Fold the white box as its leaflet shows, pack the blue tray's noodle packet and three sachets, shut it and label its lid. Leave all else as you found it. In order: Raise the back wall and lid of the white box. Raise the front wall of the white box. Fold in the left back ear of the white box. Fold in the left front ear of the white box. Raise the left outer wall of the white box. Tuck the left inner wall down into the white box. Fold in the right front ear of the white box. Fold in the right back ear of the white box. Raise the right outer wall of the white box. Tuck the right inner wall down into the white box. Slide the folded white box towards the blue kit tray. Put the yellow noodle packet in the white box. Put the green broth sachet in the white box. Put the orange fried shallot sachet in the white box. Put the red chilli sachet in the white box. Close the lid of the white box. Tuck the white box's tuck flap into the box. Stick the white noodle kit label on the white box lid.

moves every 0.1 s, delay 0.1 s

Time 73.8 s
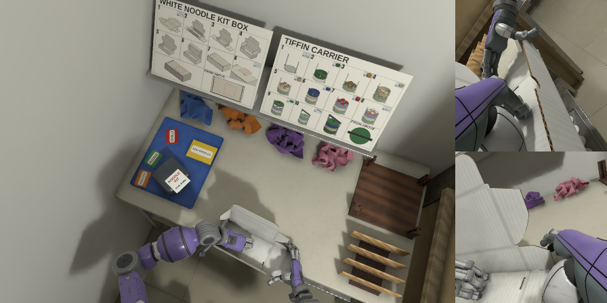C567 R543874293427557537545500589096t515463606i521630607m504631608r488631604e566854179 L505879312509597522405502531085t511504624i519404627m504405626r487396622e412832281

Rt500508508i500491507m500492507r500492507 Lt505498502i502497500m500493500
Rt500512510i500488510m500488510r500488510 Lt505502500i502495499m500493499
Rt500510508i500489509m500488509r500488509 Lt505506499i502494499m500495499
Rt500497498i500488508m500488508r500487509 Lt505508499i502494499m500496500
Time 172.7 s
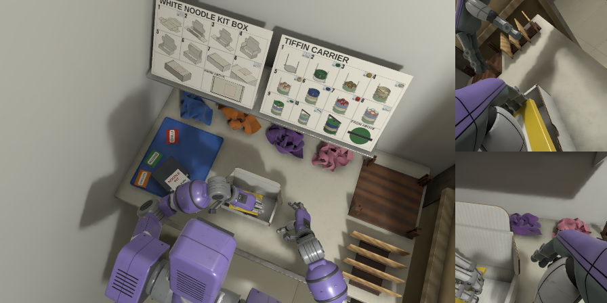C567 R550843330455586523545500589096t515490624i521603625m504604625r488604622e588820229 L514861346504599514404500528096t515519619i521388621m504389623r488390620e424845332

L507546505501503499500t499494501m499505500r500504501
L501538501
L499522501
L499510500
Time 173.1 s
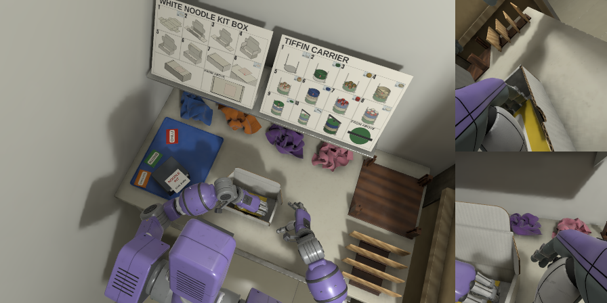C567 R550842330455586523545500589096t515490624i521603625m504604625r488604622e588820229 L518878348505599514405500532096t515520619i521388621m504389623r488391620e427848328

hold
hold
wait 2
Lt502495502i500506502m500503501r500502501
Lt499498501i500502501m500501500r500501500
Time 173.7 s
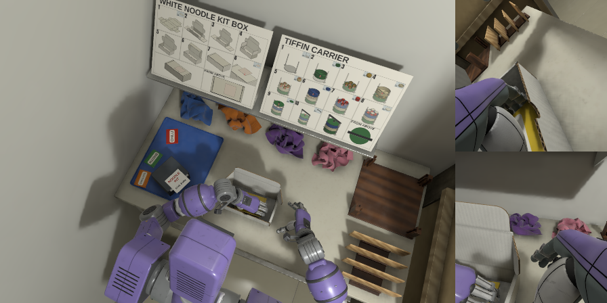C567 R550843330455586523545500589096t515490624i521603625m504604625r488604622e588820229 L518879348506599515405501532096t515520618i521388621m504389623r488390620e426849327

Lt500501500i500499500m500499500r500499500
Lt498501499i500499499m500499499r500499499
Lt499502499i500499499m500498499r500498499
Lt501502498i500498498m500498498r500497498
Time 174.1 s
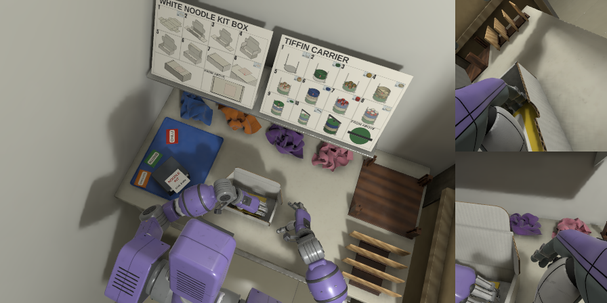C567 R550843330455586523545500589096t515490624i521603625m504604625r488604622e588820229 L518879348506599515405501532096t516521618i521386620m504388622r488389619e426849327

Lt500505496i500493495m500493495r500493495
Lt500506496i500493495m500492494r500492494
Lt498504497r500492494
Lt500502499r500495497
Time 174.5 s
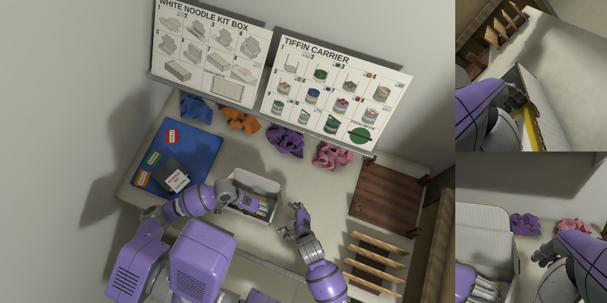C567 R550843330455586523545500589096t515490624i521603625m504604625r488604622e588820229 L518879348506599515405501532096t515526615i521381616m504382618r488383615e426849327

L500497500
L500480500
L499461499499499500500
L497454499497496501500
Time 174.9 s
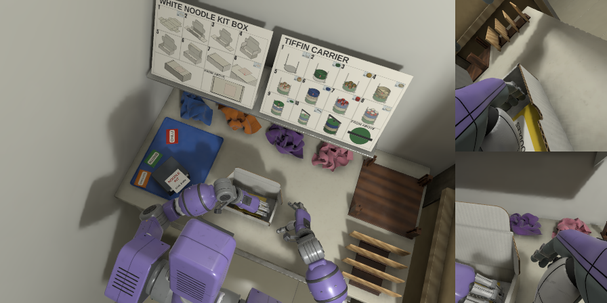C567 R550843330455586523545500589096t515490624i521603625m504604625r488604622e588820229 L518876348506599515405501532096t515528614i521379614m504379615r487378612e426848329

L495458500494491502500
L492465500491485503500
L490474500489482503500
L493485500492488502500
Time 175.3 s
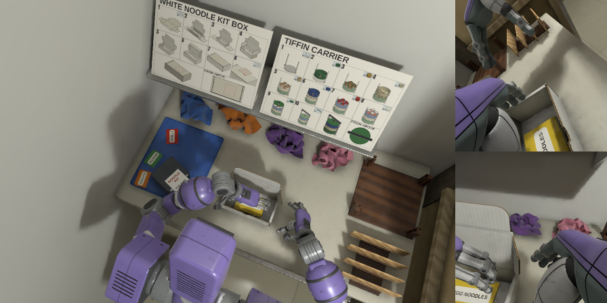C567 R550843330455586523545500589096t515490624i521603625m504604625r488604622e588820229 L515858347502600507402501518096t515528614i521379614m504379615r487378612e428843334

hold
L500500500
hold
L496500501500499500500t500497502i500503502m500502502r500503502
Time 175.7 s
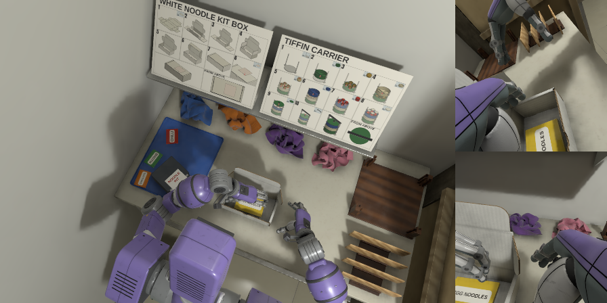C567 R550843330455586523545500589096t515490624i521603625m504604625r488604622e588820229 L513854347500600500400500508096t515528614i521379614m504379615r487378612e429843334

L477499507503492499500t500492505i500508506m500508506r500509506
L456498513506485498500t500488507i500512508m500511508r500512508e457507489
L445497516507483497500i500512508m500512508r500512507e448505484
L445497516507482498500t500493504i500514506m500513505r500512505
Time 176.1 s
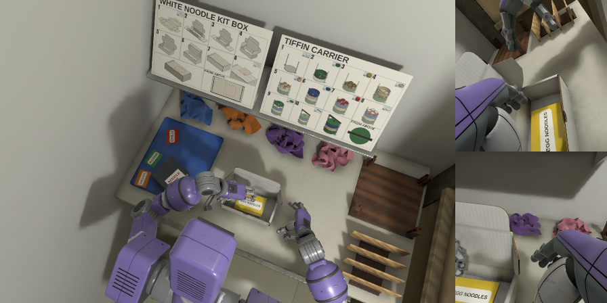C567 R550843330455586523545500589096t515490624i521603625m504604625r488604622e588820229 L500853351502600506400502493096t515519619i521388621m504387622r488387618e419844332

L447497517506480498500i500513503m500513502r500512502
L449498519505477497500t500496502i500510501m500513500r500510501
L456499521503474497500t500492503i500509500m500512500r500512500
L463500523501472496500t500489502i500506500m500512500r500512500
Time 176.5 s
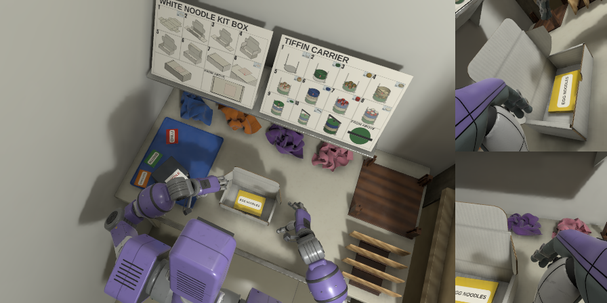C567 R550842330455586523545500589096t515490624i521603625m504604625r488604622e588820229 L477852359503599515408509461095t515513622i521403625m504403625r488401622e395843322

L467500524501470495500t500490501i500507500m500505500r500505500e487506479
L469500523501470495500t500491500i500507500m500505500r500505500e495509481
L468500524500469495500t500490500e499509483
L468500524500469495500t500495501i500504501m500503500
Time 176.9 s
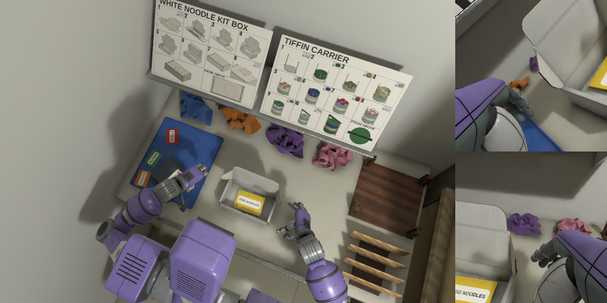C567 R550843330455586523545500589096t515490624i521603625m504604625r488604622e588821229 L462851369504598518435516425074t515501624i521412625m504412625r488410622e388845313

L468500524500469495500t500482500i500510500m500506499
L468501524501469495500t500497500i500499500m501500500
L469501523501469495500t500490500i500504500m500502500
L470501523500470495500t500505500i500494500m500497501
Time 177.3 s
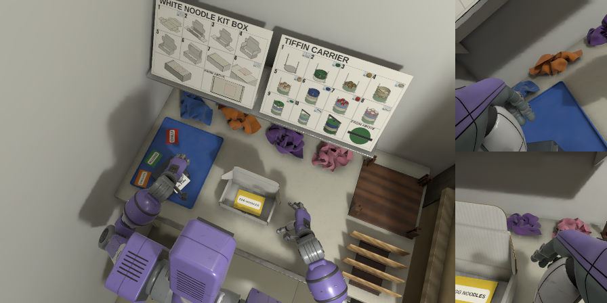C567 R550843330455586523545500589096t515490624i521603625m504604625r488604622e588820229 L450851378504598519472520406056t515488625i521419625m504416625r488412622e390849308

L471501523498470496500i500497500
L471501523496469497500m500498500
L473501522496470497500
L473501522496469497500
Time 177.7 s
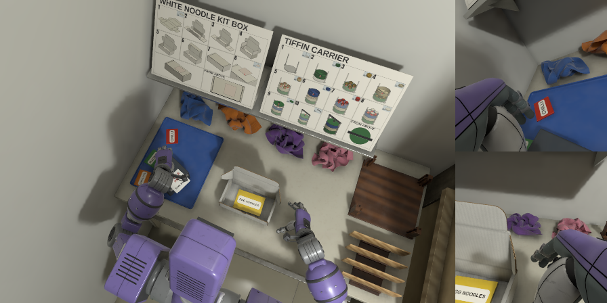C567 R550843330455586523545500589096t515490624i521603625m504604625r488604622e588820229 L436851388502598518518518403064t515492625i521414625m504413626r488412622e396851310

L473501522495469498500
L473501522495470498500
L473502522495470497500
L473505522495470497500e515487525
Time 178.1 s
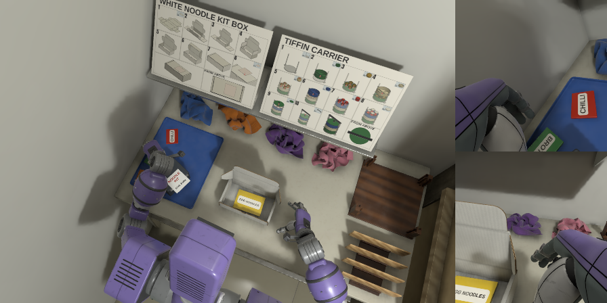C567 R550843330455586523545500589096t515490624i521603625m504604625r488604622e588820229 L421852398500599511565509425065t515493625i521413625m504413625r488412622e405850320

L480520517494478499500
L487533512493485500500
L495525506495493501500
hold
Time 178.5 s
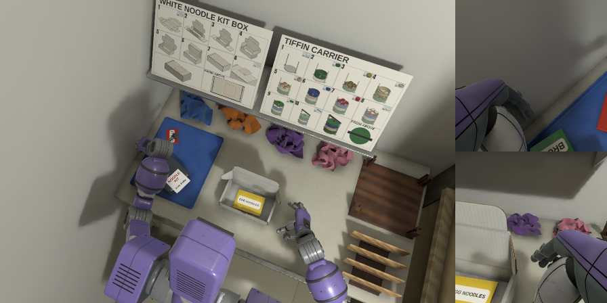C567 R550843330455586523545500589096t515490624i521603625m504604625r488604622e588820229 L413862405500600501585501447065t515493625i521413625m504413625r488412622e410846327

hold
hold
L503512501500499500500i500501500m500501500r500501500
L505524503500498500500t500497500i500503500
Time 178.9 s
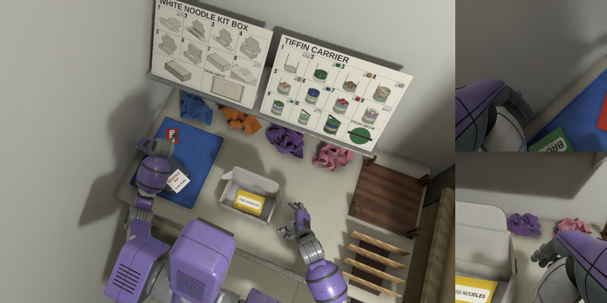C567 R550842330455586523545500589096t515490624i521603625m504604625r488604622e588820229 L413863405499600501585501448065t515493625i521413625m504413625r488412622e411846327

L504528502500498500500t500500499i500501500
L502526501t500496500i500503500m500502500
L501521500t500501500i500499500m500499500
L500515500m500499500
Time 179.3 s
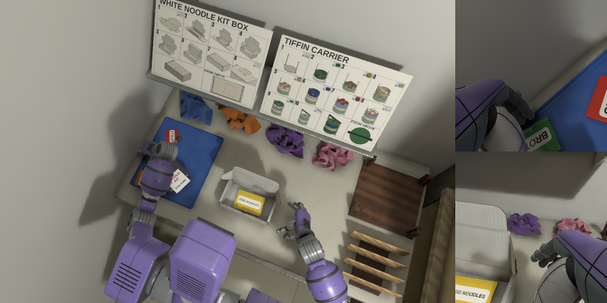C567 R550843330455586523545500589096t515490624i521603625m504604625r488604622e588820229 L415873405499600500586501450062t515491624i521415625m504414625r488413622e413849325

L500508500m500499500
hold
hold
Lt500499500i500503500m500503500r500503500
Lt500496500i500505500m500505500r500505500
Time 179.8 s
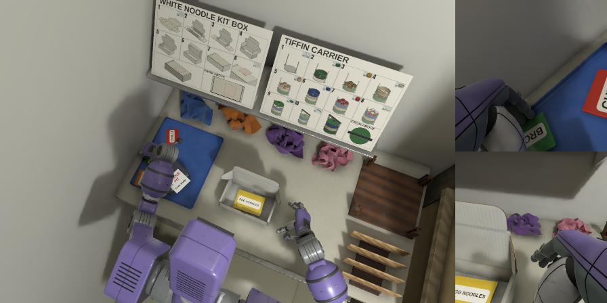C567 R550842330455586523545500589096t515490624i521603625m504604625r488604622e588820229 L415877405499600500586501450063t515492625i521414625m504414625r488413622e414850323

Li500505500r500505500
Lt500496500i500505500m500505500r500505500
Lt500497500i500505500m500505500r500505500
Lt500496500i500505500m500505500r500505500
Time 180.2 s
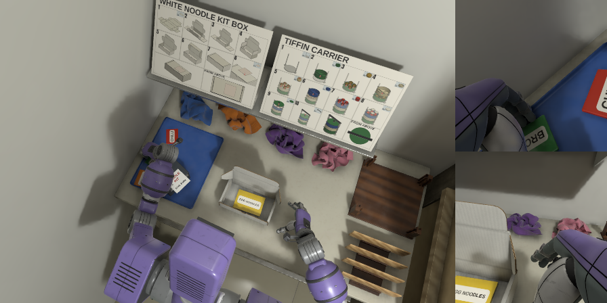C567 R550843330455586523545500589096t515490624i521603625m504604625r488604622e588820229 L415877405499600500586501450055t515488625i521420625m504419625r488419622e414850323

Li500505500m500505500r500505500
Lt500496500i500505500m500505500r500505500
Lt500496500i500505500m500505500r500505500
Lt500495500i500505500m500505500r500505500
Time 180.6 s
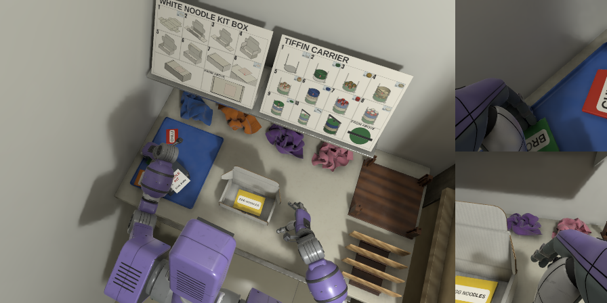C567 R550843330455586523545500589096t515490624i521603625m504604625r488604622e588820229 L415877406499600500586501450044t515485625i521426625m504425625r488426622e414850323

Lt500495500i500505500m500500499r500505500
L500501500t500494500i500505500m500499500r500505500
Lt500499500i500501500m500501500r500505500
Lt500493499i500504499m500503500
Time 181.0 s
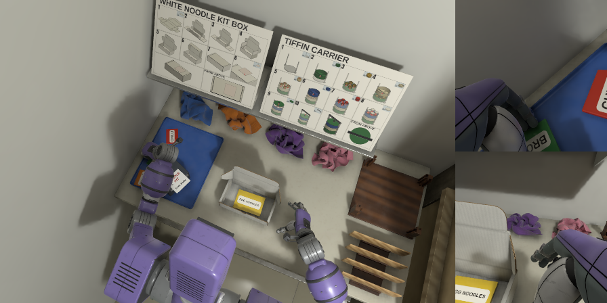C567 R550843330455586523545500589096t515490624i521603625m504604625r488604622e588820229 L415877406499600500586501450039t515482625i521430626m504426625r488432622e414850323

Lt501486497i500508498m500505499
Lt501481495i500510497m500506498
Lt501481496
hold
hold
